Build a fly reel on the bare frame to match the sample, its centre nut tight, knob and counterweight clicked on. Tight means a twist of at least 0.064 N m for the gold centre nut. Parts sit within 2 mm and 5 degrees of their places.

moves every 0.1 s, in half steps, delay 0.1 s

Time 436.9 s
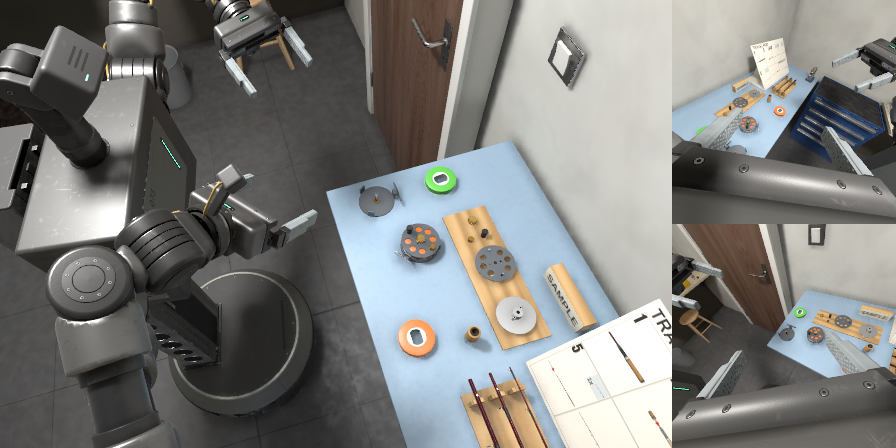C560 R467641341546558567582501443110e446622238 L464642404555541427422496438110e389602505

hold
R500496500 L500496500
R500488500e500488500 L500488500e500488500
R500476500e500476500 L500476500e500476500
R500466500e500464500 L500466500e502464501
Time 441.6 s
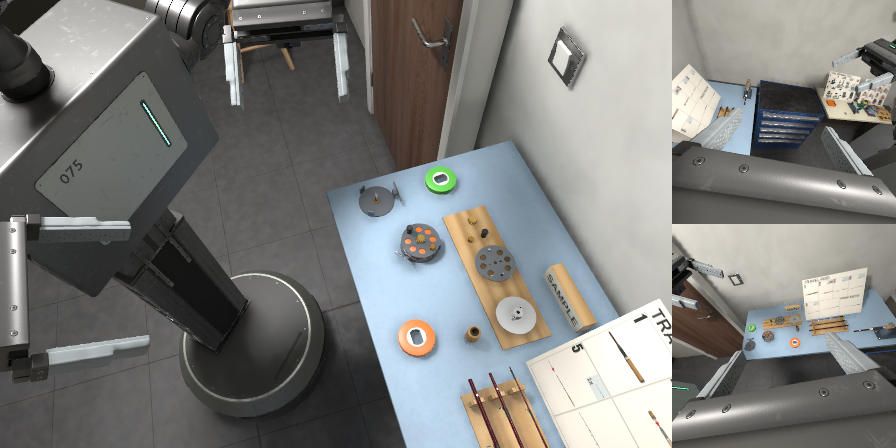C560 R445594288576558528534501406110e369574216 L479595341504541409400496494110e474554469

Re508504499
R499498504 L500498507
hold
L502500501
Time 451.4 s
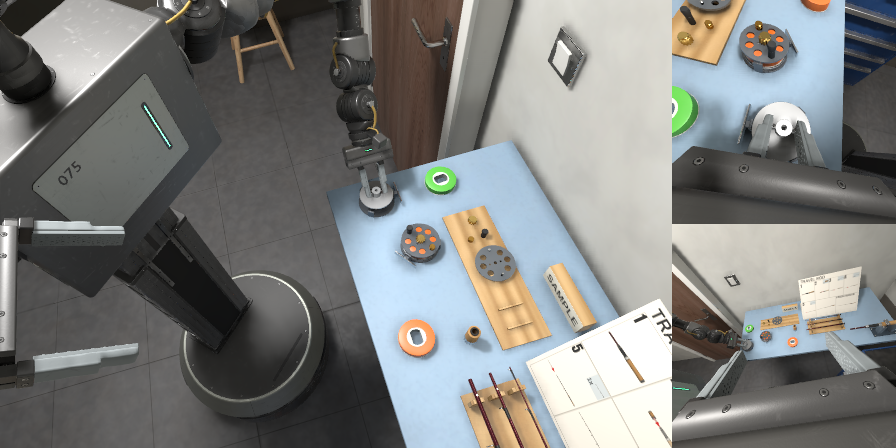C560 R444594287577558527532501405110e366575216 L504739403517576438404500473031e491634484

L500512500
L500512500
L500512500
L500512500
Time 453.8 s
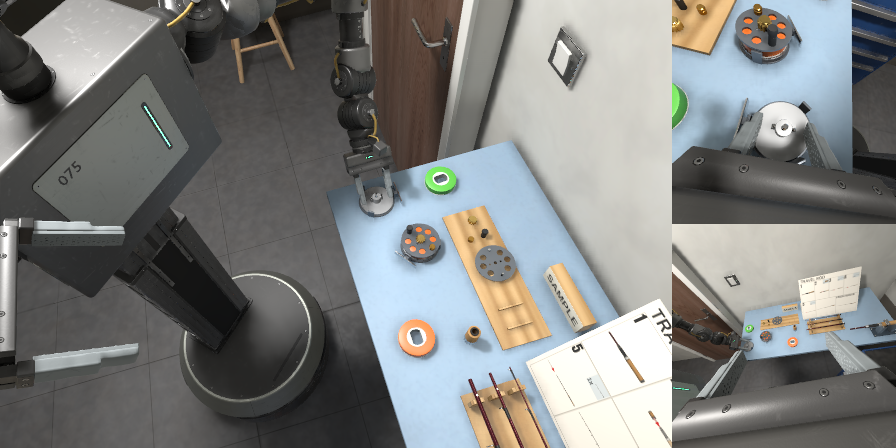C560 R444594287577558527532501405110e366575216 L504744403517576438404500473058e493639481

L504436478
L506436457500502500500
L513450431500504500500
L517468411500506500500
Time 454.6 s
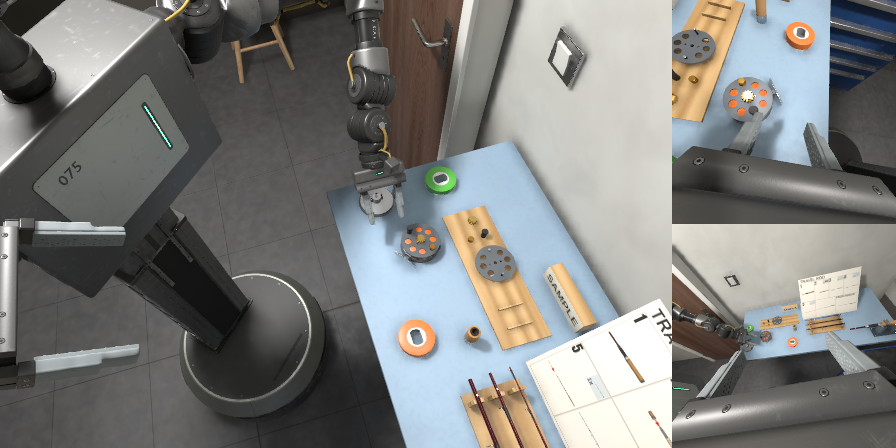C560 R444594287577558527532501405110e366575216 L509729377514576437402500478058e500637474

L520502394500506500500
L519504395500506500500
L518504397500506500500
L518504400502506501500
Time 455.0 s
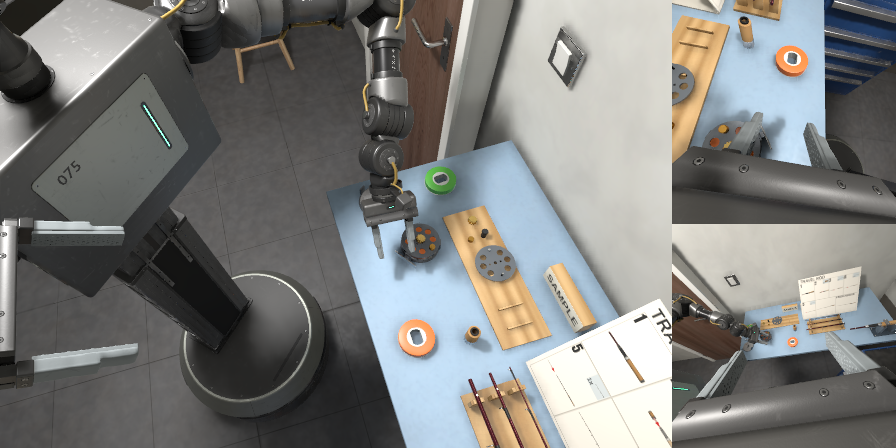C560 R444594287577558527532501405110e366574216 L513729355512576436402500482058e511642455

L519504402500506500500
L516506406500504500500e525508407
L514508412500504500500
L515508415500504500500
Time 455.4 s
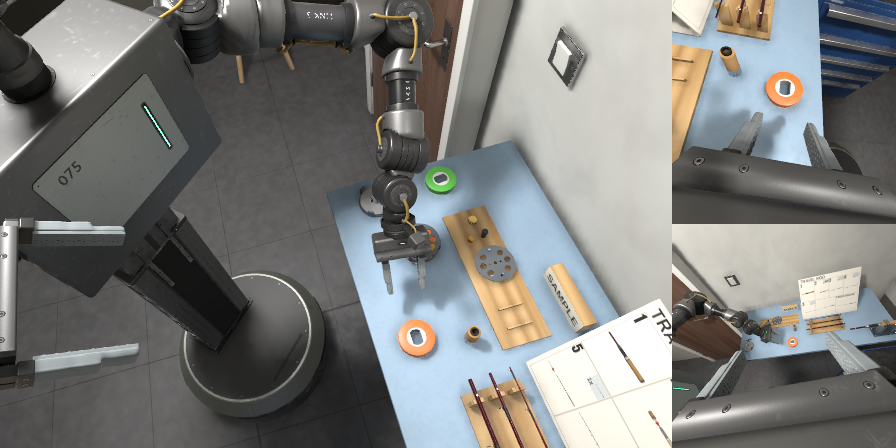C560 R444594287577558527532501405110e366575216 L517731335509576436401500485058e517645436

L516512420500504500500
L514518429500504500500
L510526448
L505528469501502498500
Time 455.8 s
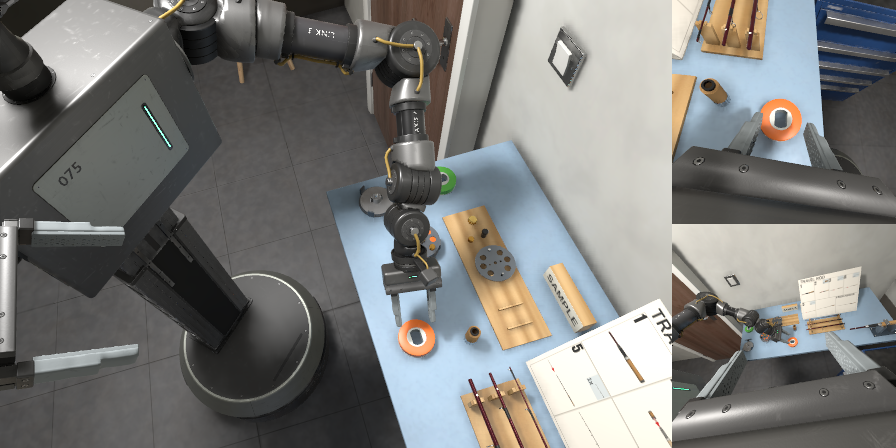C560 R444594287577558527532501405110e366575216 L520734319507576436401499489058e519647419

L502518487
L501506496
hold
hold
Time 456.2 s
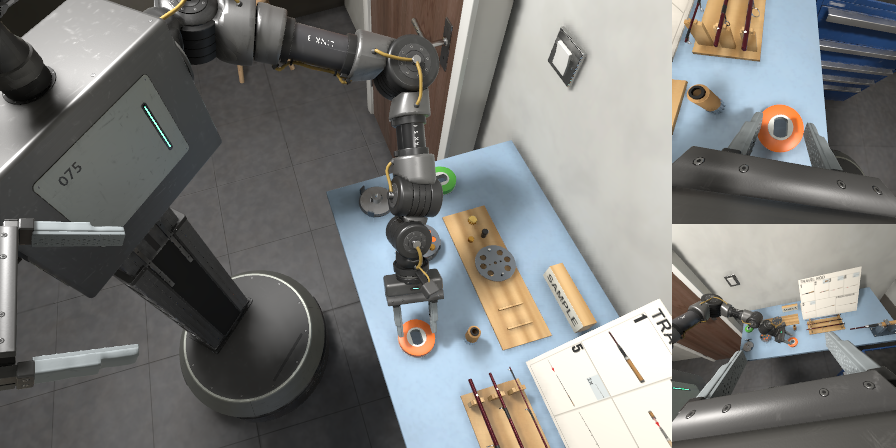C560 R444594287577558527532501405110e366575216 L521737316507577436401500489058e518650414

L499500502500500500540
L500500500500500500540
L500500500500500500537
hold
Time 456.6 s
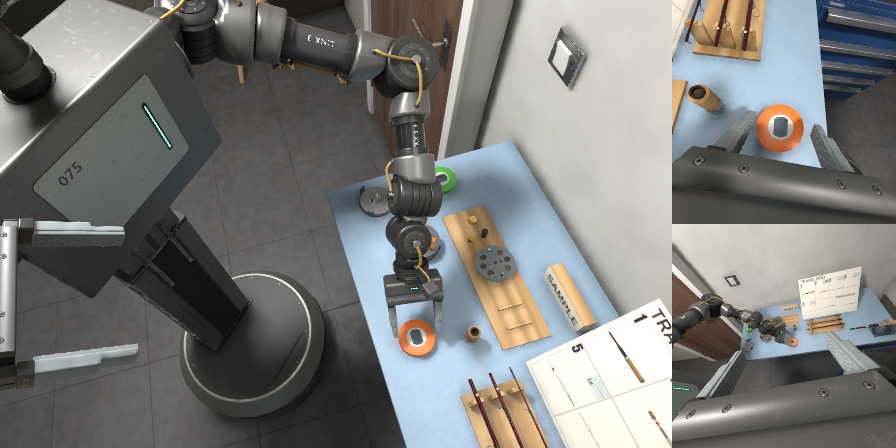C560 R444594287577558527532501405110e366575216 L521737316507577436401500489085e518650414

hold
hold
L500504500
L502518494
L501534488
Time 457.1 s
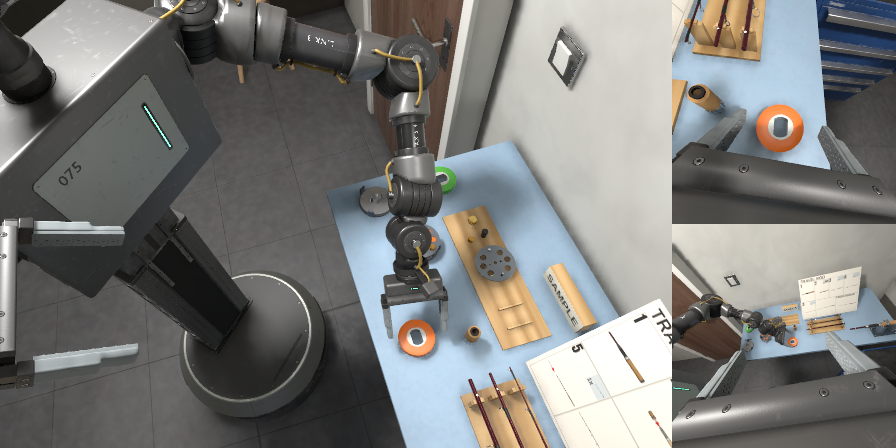C560 R444594287577558527532501405110e366575216 L521737316507577436401500489100e518650414

L500542490
L501536496
L500522500
hold
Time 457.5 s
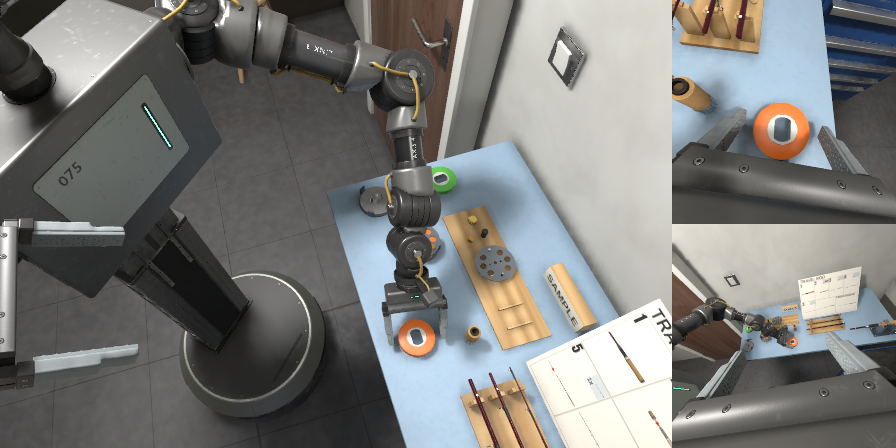C560 R444594287577558527532501405110e366575216 L521745314507577436401500489100e516655410

hold
hold
L500498500500500500460
L500500500500500500460
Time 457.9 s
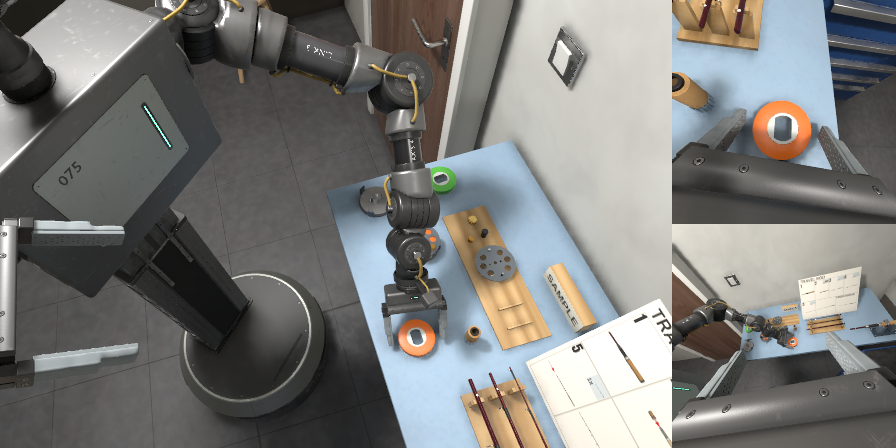C560 R444594287577558527532501405110e366575216 L521746314507577436401500489100e516656410

L500500500500500500460
L500500500500500500460
L500498500500500500490
L500498500500500500490
L499496502500498500490
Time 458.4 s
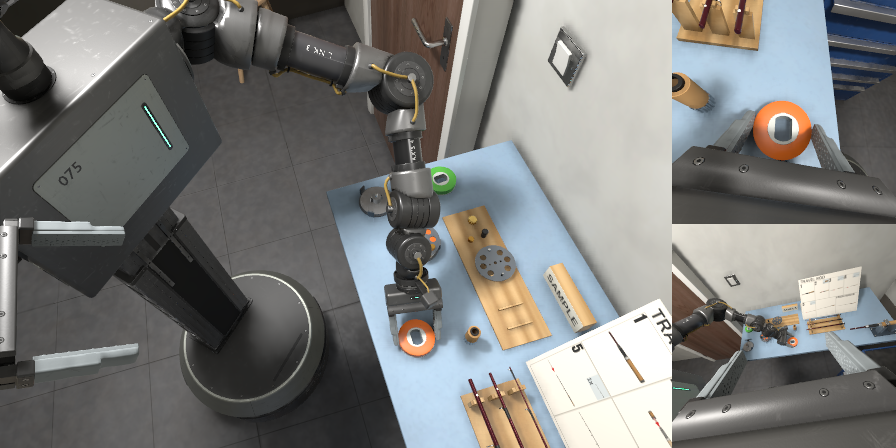C560 R444594287577558527532501405110e366575216 L521746314507577436401500489078e516656410

L496480509498494499500
L490464517498488499500
L483464534497476498500
L476474547497466498500e498500550
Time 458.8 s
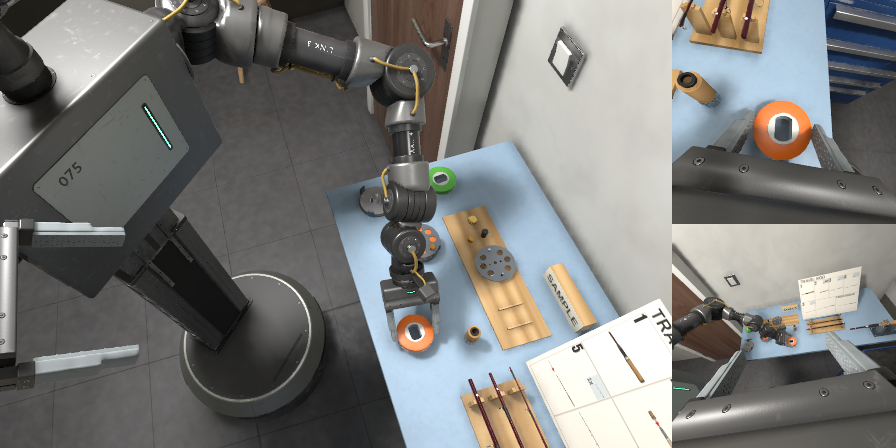C560 R444594287577558527532501405110e366575216 L520741316512576436401501483078e516654413

L474484553495462496500e492510549
L473488554495460496500
L473490554498460496500
L472488552498460496500
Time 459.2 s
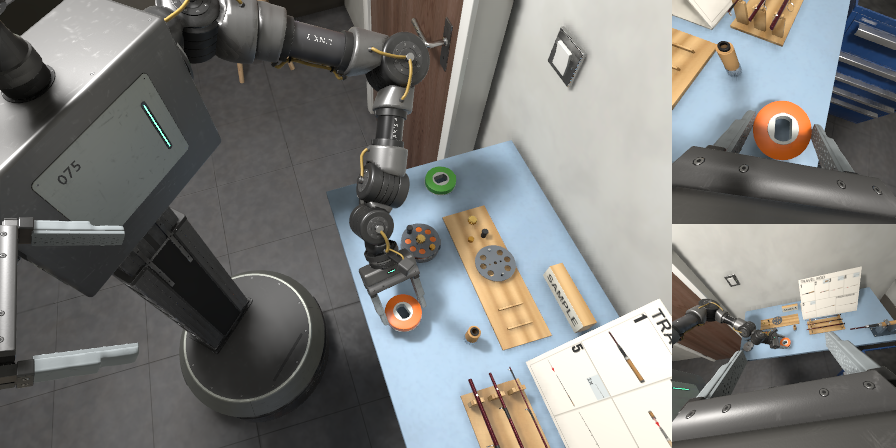C560 R444594287577558527532501405110e366575216 L514737328531574440410502456078e515656424

L474484546498462496500
L476478544498462496500
L486468549500462497500
L495462561502460497500
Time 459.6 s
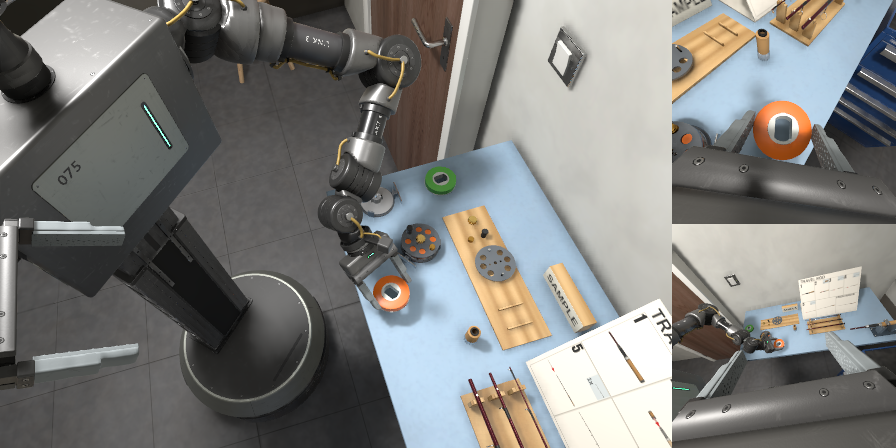C560 R444594287577558527532501405110e366575216 L509733337548572450425503433078e512661429

L507462579501460498500
L512470595500460500500
L514478604499460502500e495480558
L509484603499462502500e494480553
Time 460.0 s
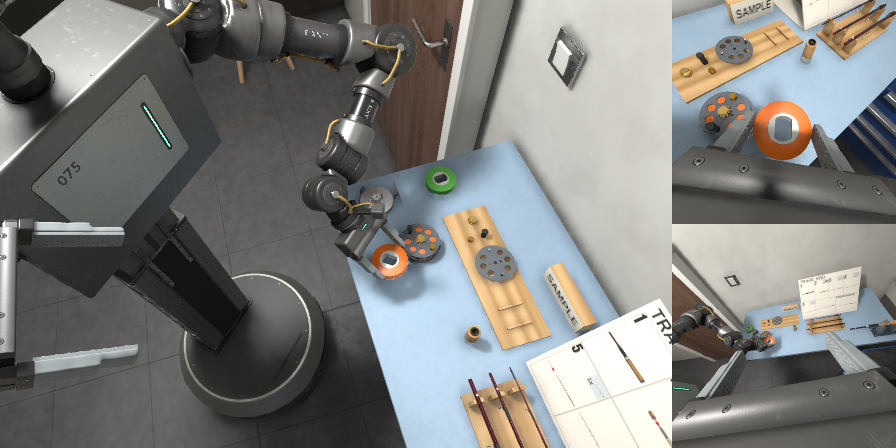C560 R444594287577558527532501405110e366575216 L510726355560572466448504415078e510660437

L502496603500462503500e493482547
L497502599500460503500e491484543
L491508597499460504500e488490541
L487512597499460504500e484494543
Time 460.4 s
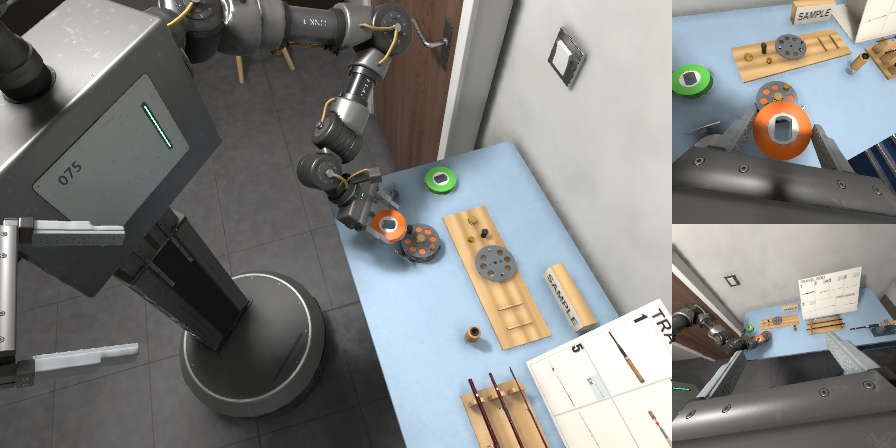C560 R444594287577558527532501405110e366575216 L510725376566574483473502404078e509656448

L484518597499462504500e480498545
L484522594498462503500
L484528590498462503500
L485534578499466504500
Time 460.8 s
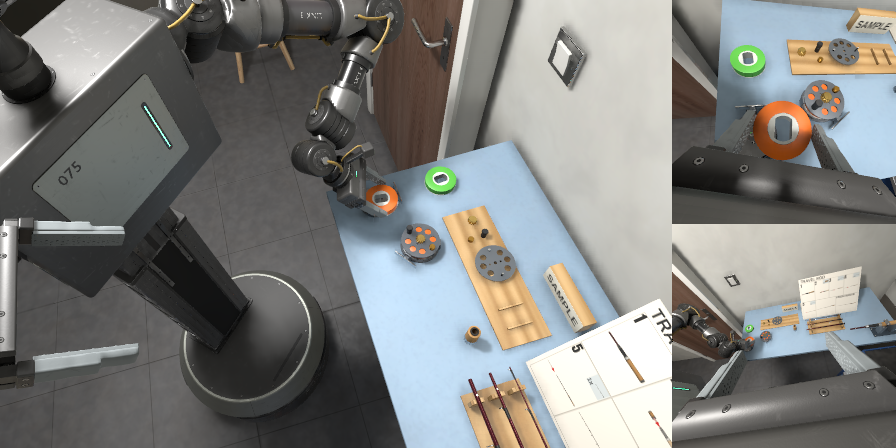C560 R444594287577558527532501405110e366575216 L507729396565576500501500400078e505655457

L490540552500478503500
L494542525
L498526506500498500500
hold
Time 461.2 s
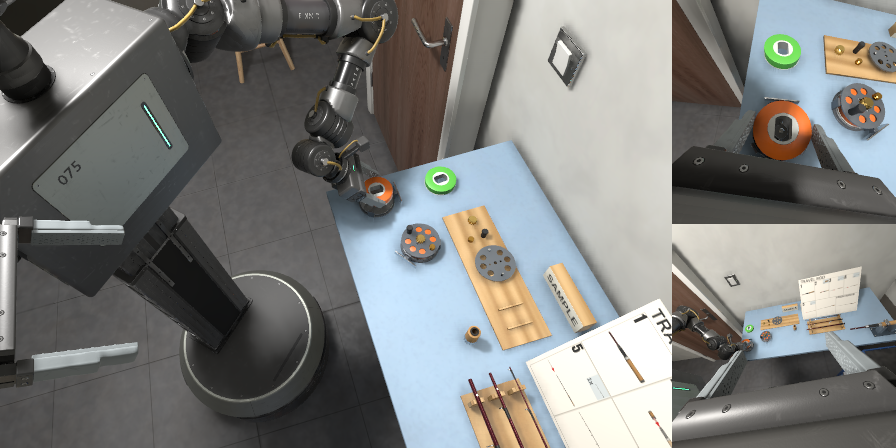C560 R444594287577558527532501405110e366575216 L505737405564576509514500401078e502656460

hold
hold
hold
L500502500
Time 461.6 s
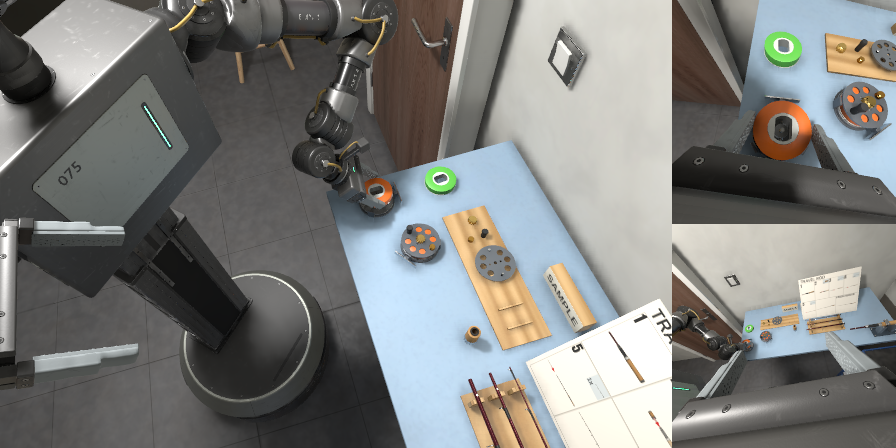C560 R444594287577558527532501405110e366575216 L505737405564577509514500401078e502657460

L500506500
L501508498
L500510500
L499510502
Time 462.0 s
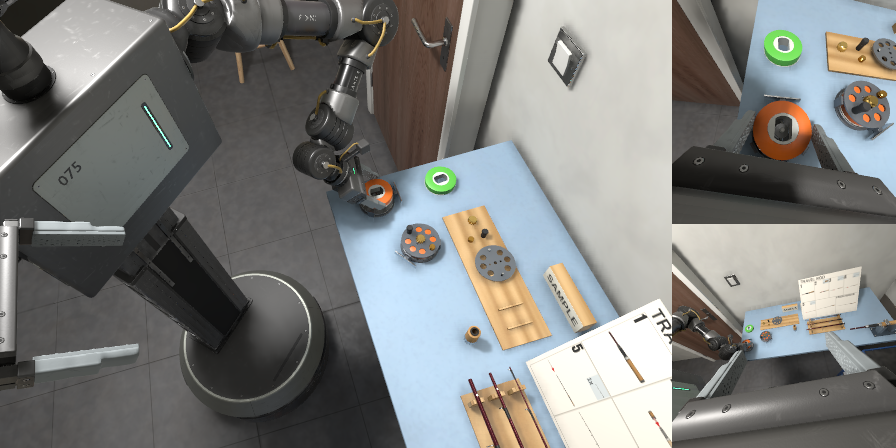C560 R444594287577558527532501405110e366575216 L505739405564577509514500401078e502657459

L500510500
L500512500
L500514500
L500514500
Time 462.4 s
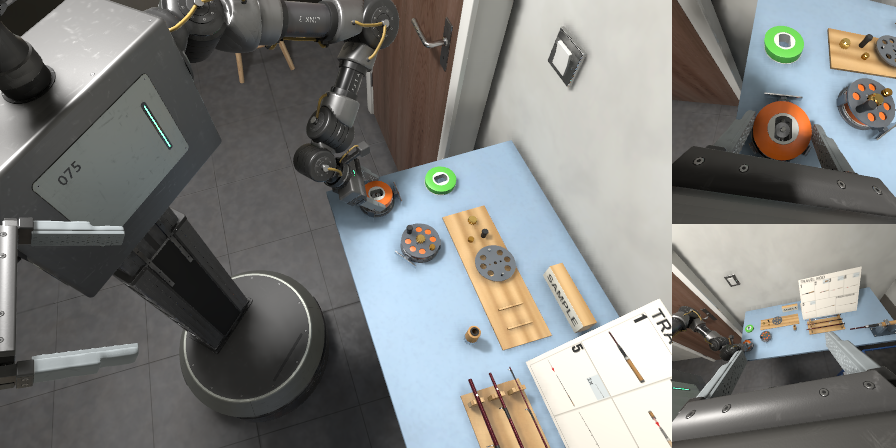C560 R444594287577558527532501405110e366575216 L505741405564577509514500401078e503658458

L498512499
L499510502
L500510500
L500506500
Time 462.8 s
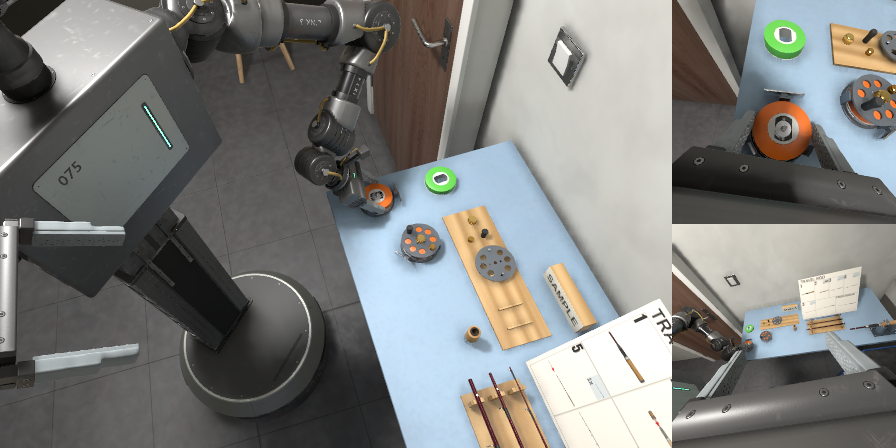C560 R444594287577558527532501405110e366575216 L505743405564577509514500401078e503659456

L500500500
hold
hold
hold
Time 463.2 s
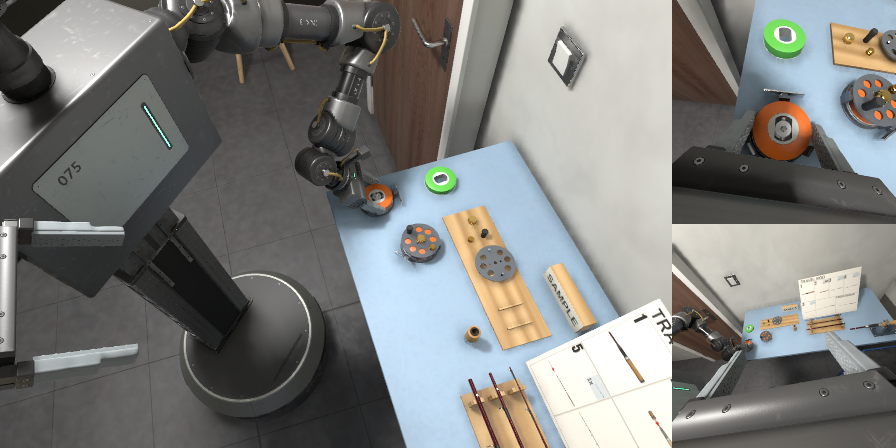C560 R444594287577558527532501405110e366575216 L505744405564577509514500401078e503659456

hold
hold
L500500500500500500532
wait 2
L497500500
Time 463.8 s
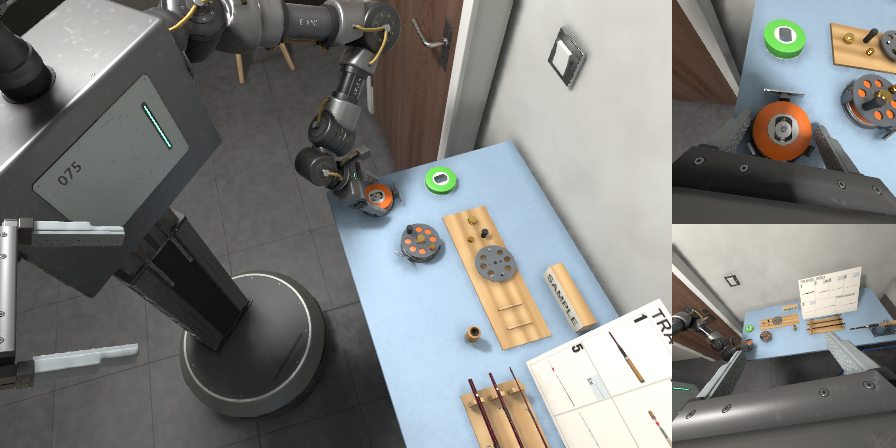C560 R444594287577558527532501405110e366575216 L505744405564577509514500401095e503659456

hold
L501484498
L505460496
L521444485500506500500
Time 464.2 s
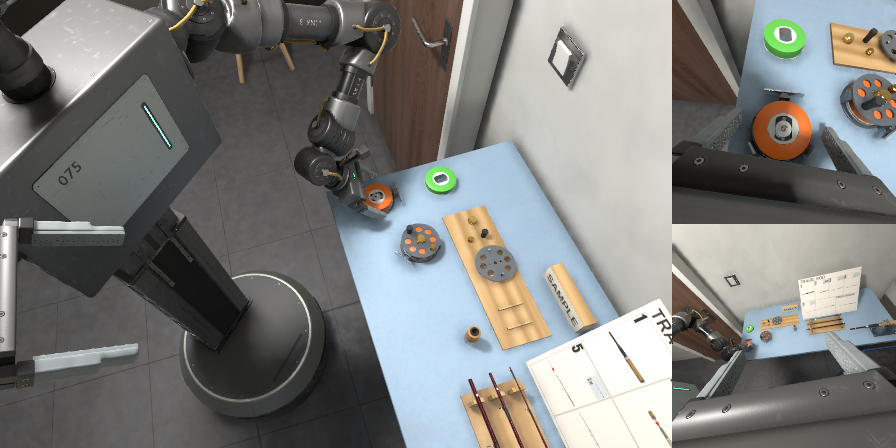C560 R444594287577558527532501405110e366575216 L505743405564577509514500401110e503659457

L542442469500516500500
L555454458500520500500
L555468458500520500500
L553478457498520499500e458540521
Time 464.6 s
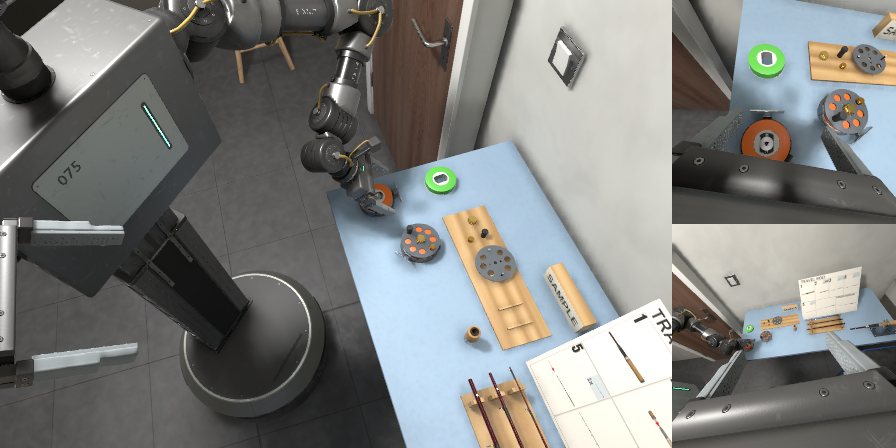C560 R444594287577558527532501405110e366575216 L512732400564577504506500400110e500656464

L548482461498518499500e439568520
L540488472498514499500e430582508
L534490473498512499500e422590495
L533492475500510497500e408602480
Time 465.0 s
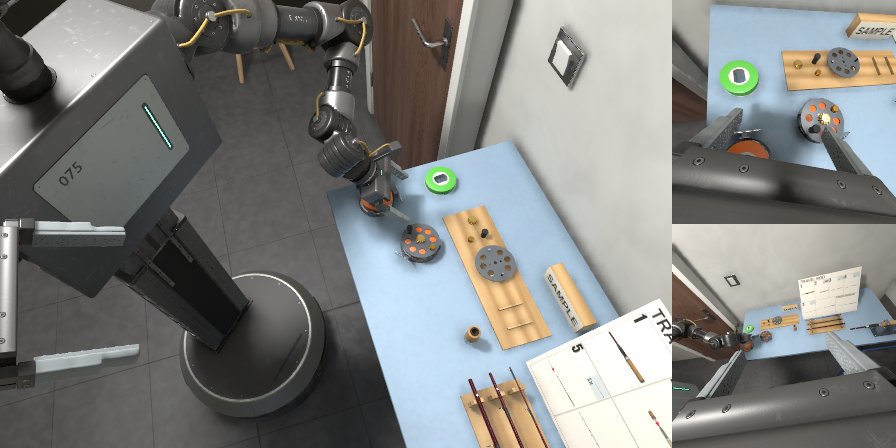C560 R444594287577558527532501405110e366575216 L521728392563577496494500400110e488669467

L532494476500510497500e383620460
L531496481500508497500e368620437
L531498488500508497500e363610413
L535498486500508497500e367596387
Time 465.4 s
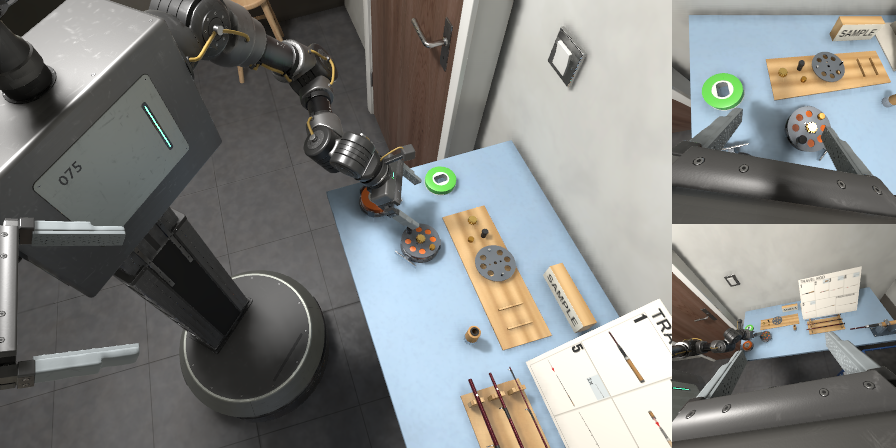C560 R444594287577558527532501405110e366575216 L527726387563577491486499401110e464693459

L538500481501510498500e385578365
L539500477501512498500e420550365
L540500472500514500500e456530377
L549498464500516500500e490516377
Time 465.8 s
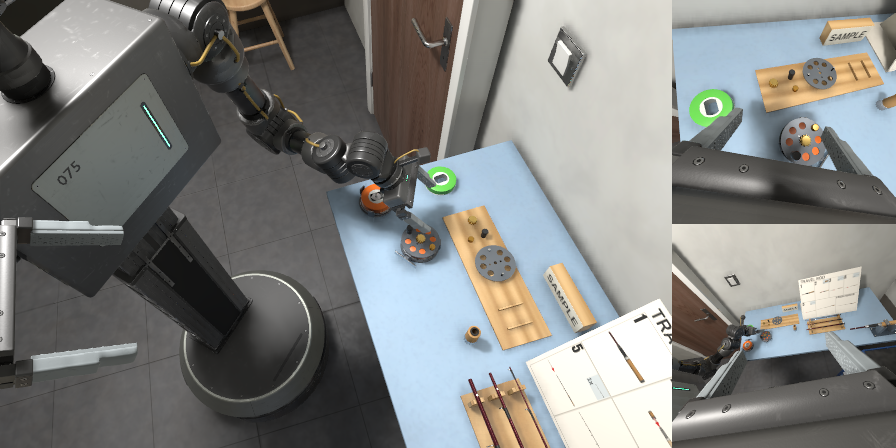C560 R444594287577558527532501405110e366575216 L534725384563577487479500402110e441710432

L564496452500522500500e523502366
L575494441498528499500e553490375
L577496437498530499500e576480412
L573502440500528500500e586474453
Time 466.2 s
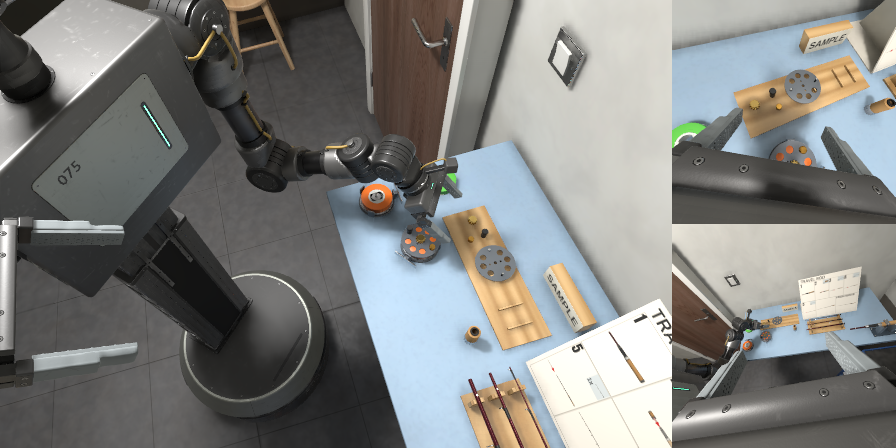C560 R444594287577558527532501405110e366575216 L547725374560577477464500407110e445711407

L571506446500526500500e591470484
L567512452498524499500e589470510
L559522456497522500500e583470528
L546534464499518502500e569474538
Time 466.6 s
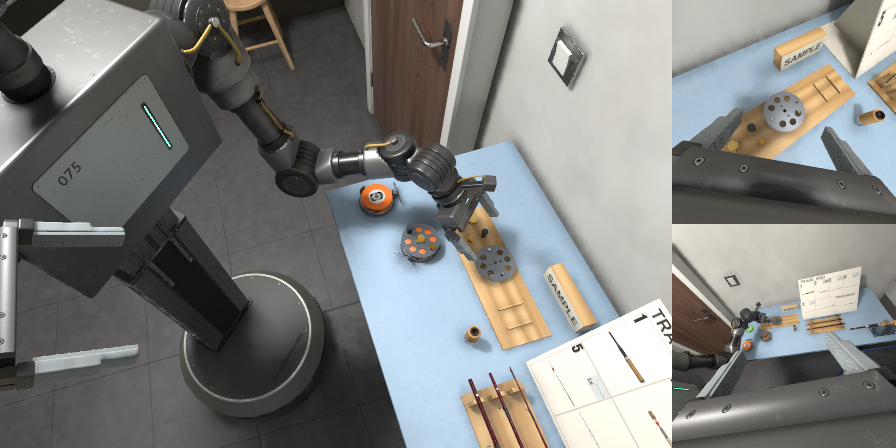C560 R444594287577558527532501405110e366575216 L562726363555577466447500415110e463705402

L528542478500512500500e544482542
L513538489e523492536
L504520498
L499506502
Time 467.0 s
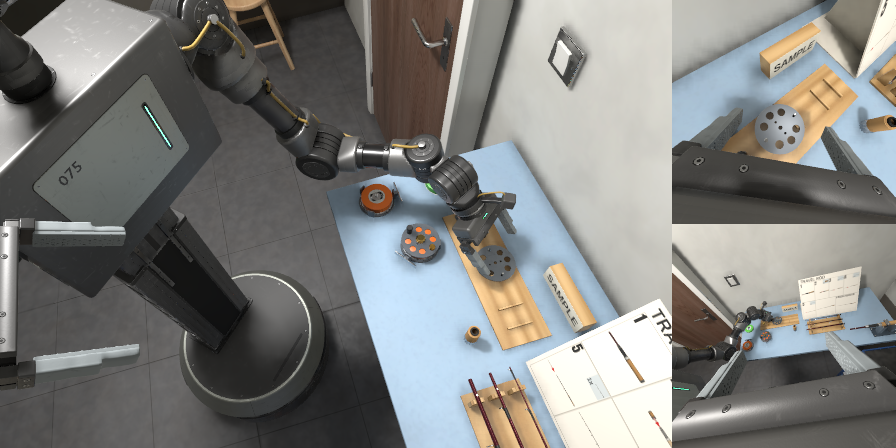C560 R444594287577558527532501405110e366575216 L569734358551577461439500420110e474701410

hold
hold
L505524494e509496511
L510546490e518490523
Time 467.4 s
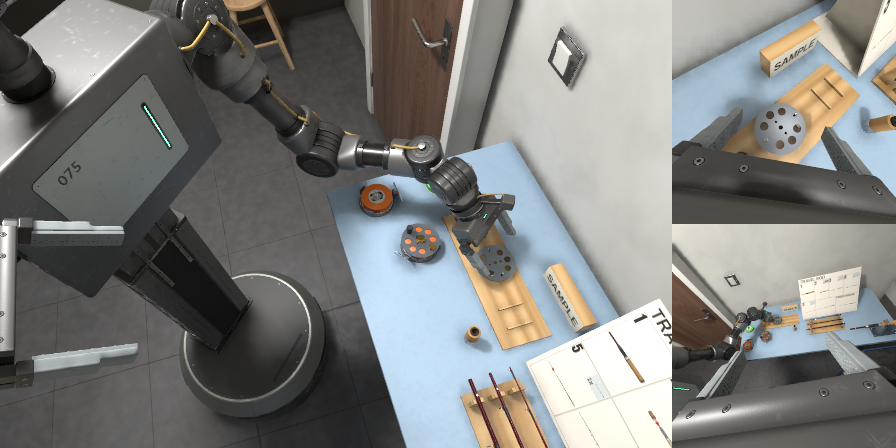C560 R444594287577558527532501405110e366575216 L569734358551577461439500420110e474701411

L509554494e519490528
L503548500e514492525
L499532502e505496516
hold
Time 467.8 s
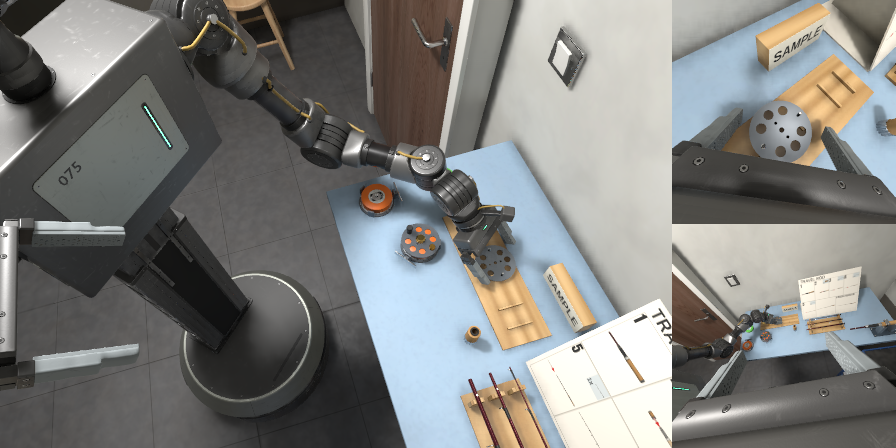C560 R444594287577558527532501405110e366575216 L571744356551577461439500420110e477699416

hold
hold
L500500500500500500460
L502500501500500500460
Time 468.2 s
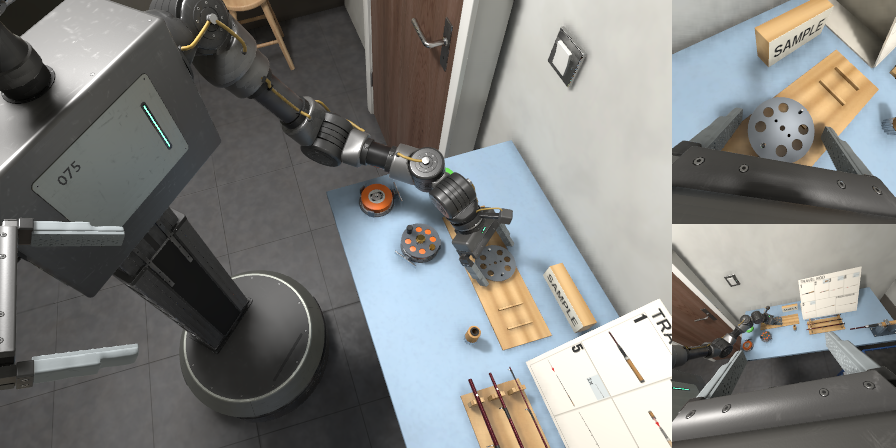C560 R444594287577558527532501405110e366575216 L570745356551577461440500420110e477699416

L502500501500500500460
L500498500500500500460
L498500499500500500490
L500500500500500500490
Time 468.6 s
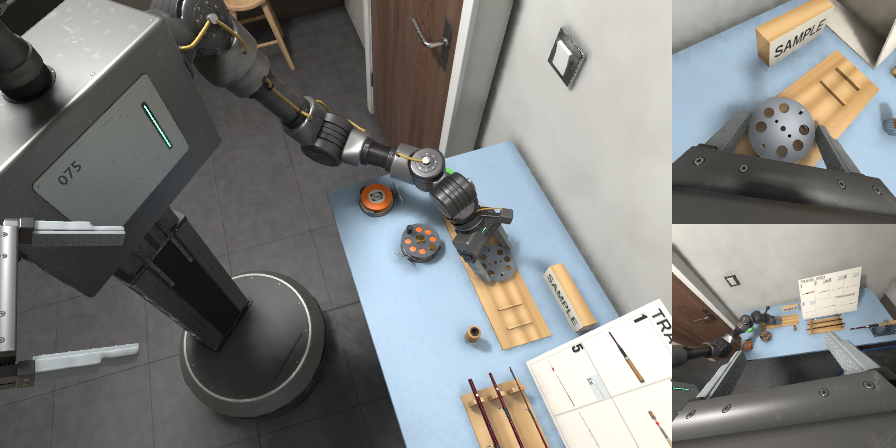C560 R444594287577558527532501405110e366575216 L570745356551577461440500420089e477699416

L499496502500500500490
L496474505e507496517
L489452509e507496525
L469442522
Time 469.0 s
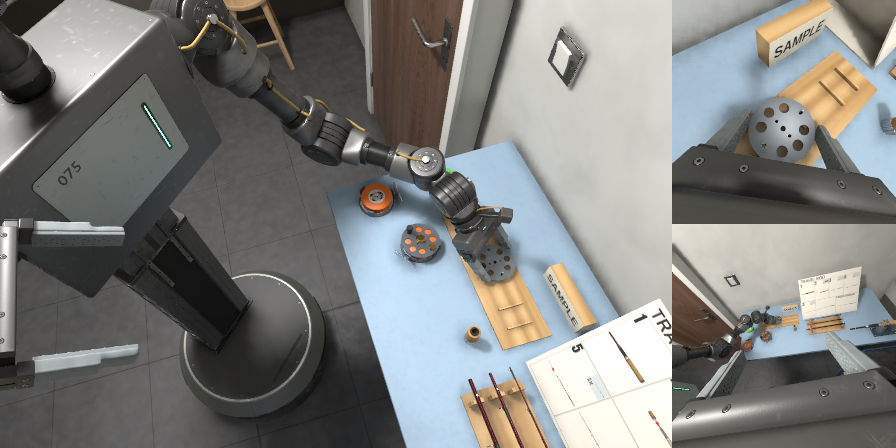C560 R444594287577558527532501405110e366575216 L570744357551577461440500420089e478699418

L449446537
L432458550
L423466555e446524530
L419476560e442522529
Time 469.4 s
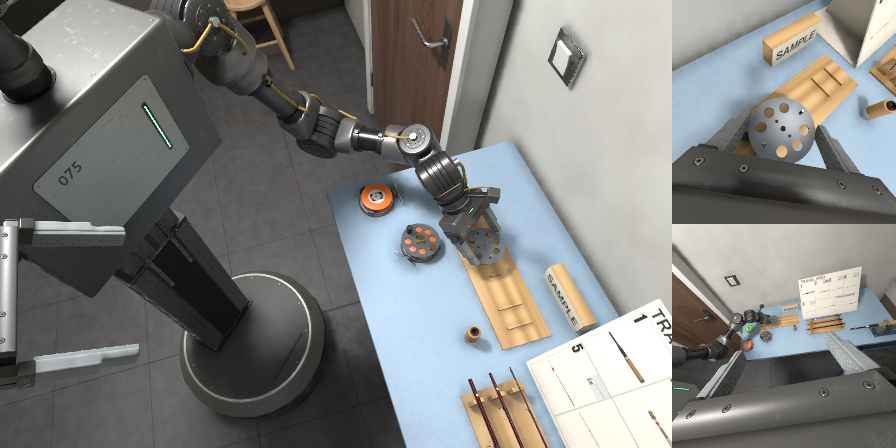C560 R444594287577558527532501405110e366575216 L561733363552576461440500420089e472701425

L419482560e445518535
L417486563e449510550
L417490563e459496584
L415492562e465476620
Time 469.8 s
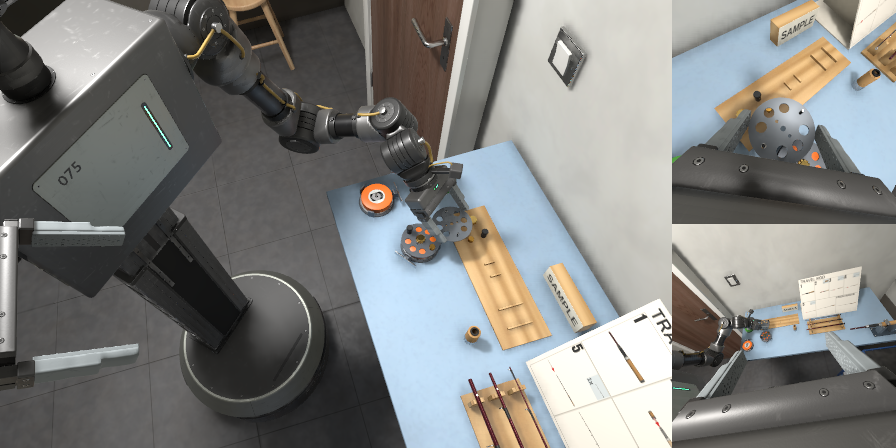C560 R444594287577558527532501405110e366575216 L544728376552576461440500420089e460705432

L415494562e464462635
L419496557e453466609
L423498555e437476580
L429500550e425484557
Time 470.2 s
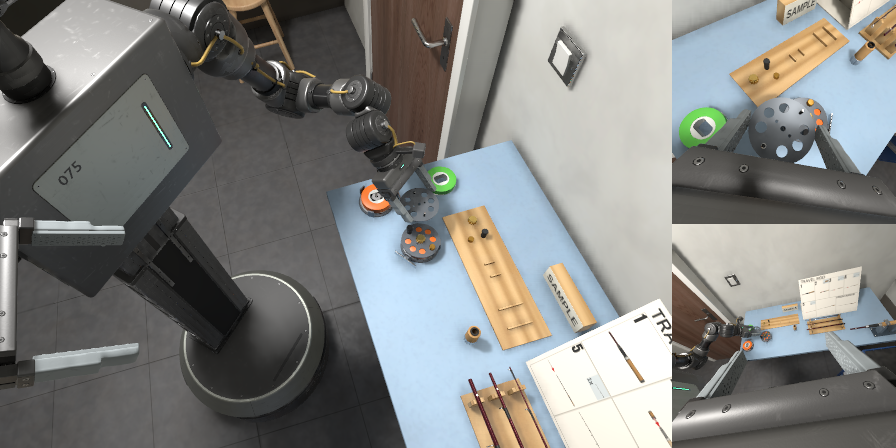C560 R444594287577558527533501405110e366575216 L527727388551577461440500420089e451700456

L433504548e417488543
L437512546e409492530
L443518541e405496515
L453528535e406502496
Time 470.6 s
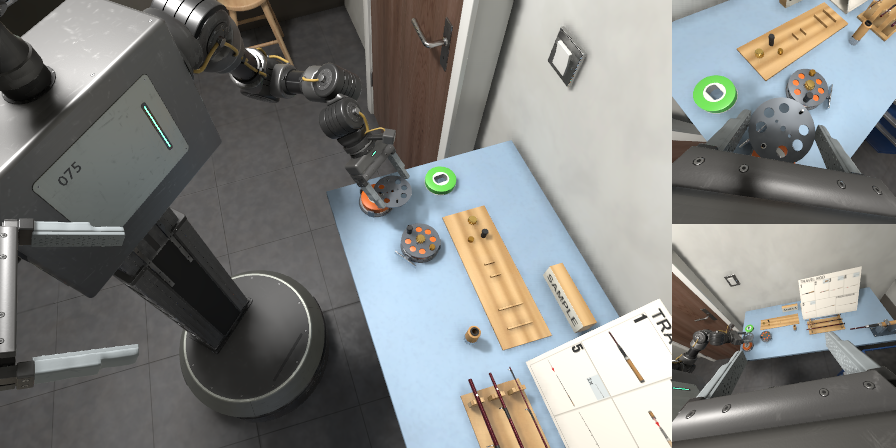C560 R444594287577558527532501405110e366575216 L513728398551577461439500420089e435697466

L467536525e415508481
L479542515e432512468
L491540506e451514465
L499528502
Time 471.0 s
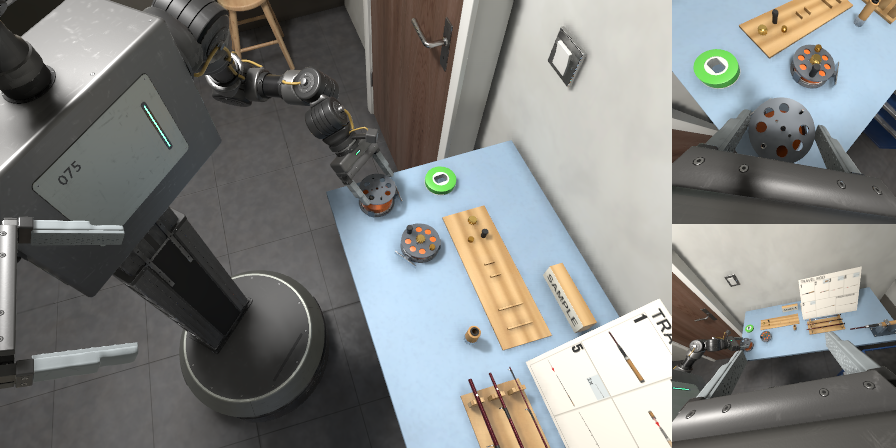C560 R444594287577558527532501405110e366575216 L505735404551577461439500420089e418698463

hold
L500500500
hold
hold
